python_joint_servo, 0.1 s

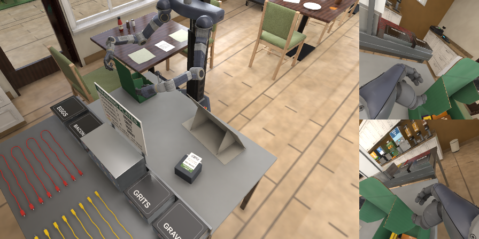R joints 39 49 -40 64 84 -62 18, 646 -172 964, 1 90 -43, 100 -5 -8, 29, tips 15 25 124, 23 69 125, 7 69 125, -10 40 66, -21 39 60. L joints 30 52 -28 54 83 -68 11, 662 156 964, -7 -90 -42, -100 5 8, 29, tips 14 -25 125, 23 -69 125, 7 -69 125, -10 -40 66, -22 -39 60. Torso joints 551. Base. Camera 1352 1228 2035, -47 -47 -75, -71 71 0
right.servo_j([0.684, 0.851, -0.696, 1.123, 1.472, -1.086, 0.321])
right.gripper.move(0.029)
right.move_thumb(0.015, 0.025, 0.124)
right.move_index(0.023, 0.069, 0.125)
right.move_middle(0.007, 0.069, 0.125)
right.move_ring(-0.010, 0.040, 0.066)
right.move_little(-0.021, 0.039, 0.060)
left.servo_j([0.518, 0.901, -0.497, 0.945, 1.441, -1.192, 0.193])
left.gripper.move(0.029)
left.move_thumb(0.014, -0.025, 0.125)
left.move_index(0.023, -0.069, 0.125)
left.move_middle(0.007, -0.069, 0.125)
left.move_ring(-0.010, -0.040, 0.066)
left.move_little(-0.022, -0.039, 0.060)
torso.move(0.551)
base.move(0.000, 0.000, 0.000)

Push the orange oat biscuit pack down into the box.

right.servo_j([0.703, 0.836, -0.694, 1.148, 1.475, -1.102, 0.316])
right.move_index(0.024, 0.069, 0.126)
right.move_middle(0.007, 0.069, 0.126)
left.servo_j([0.524, 0.900, -0.496, 0.948, 1.445, -1.206, 0.187])
left.gripper.move(0.030)
left.move_thumb(0.015, -0.024, 0.125)
left.move_middle(0.007, -0.070, 0.125)
left.move_little(-0.021, -0.039, 0.060)
